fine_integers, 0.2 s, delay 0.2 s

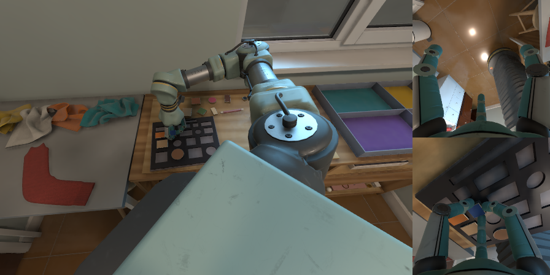R 425 -306 39, 2 2 -100, -97 25 -1, 22, tips 0 -23 147, 8 5 146, -20 12 147. L 426 511 342, -1 0 -100, 70 -71 0, 142, tips 0 82 147, 71 -41 147, -71 -41 147. Base. Head -53 55. Camera 68 -56 598, 34 -45 -82, -80 -60 0
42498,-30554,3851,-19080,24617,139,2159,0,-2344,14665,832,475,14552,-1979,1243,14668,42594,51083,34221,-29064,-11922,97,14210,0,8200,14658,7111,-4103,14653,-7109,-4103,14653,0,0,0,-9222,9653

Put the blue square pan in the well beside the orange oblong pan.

42510,-30561,3652,-19036,24558,142,2756,0,-2118,14631,1971,1159,14848,-1957,849,14629,42564,51076,34234,-29065,-11921,94,14210,0,8201,14656,7111,-4104,14652,-7110,-4104,14653,7,-6,4,-9220,9653
